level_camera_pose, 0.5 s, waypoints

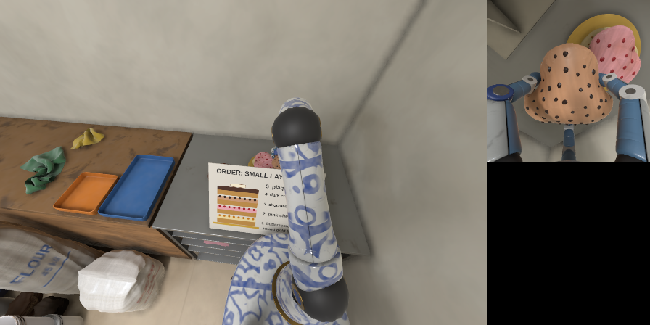R 199 632 535, -1 100 0, -22 0 98, 86, tips 0 -54 147, 43 25 147, -43 25 146. Base. Camera 753, 0 77 63, 100 0 0
R550658384499600500478500598086t500500500i500500500m500500500 B500500500

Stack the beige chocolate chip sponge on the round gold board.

R530666394499600500478500598070t500503500i497498500m503498500
